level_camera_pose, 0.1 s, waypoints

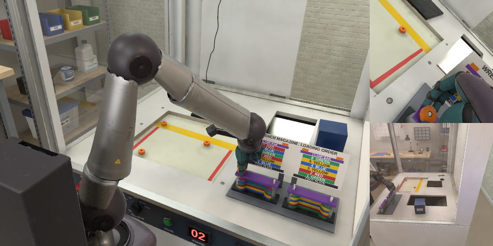R 181 607 800, -1 100 -1, 27 1 96, 17, tips 13 31 124, 24 63 125, 6 63 124, -10 40 60, -21 40 55. Base. Camera 693, 0 49 87, 100 -1 0
R545652450499600499527501596017t500500500i500500500m500500500r500500500l500500500 B500500500

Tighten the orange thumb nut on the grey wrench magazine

R545651450500600499581501558003t504516495i498492498m500494498r500502496l500501497
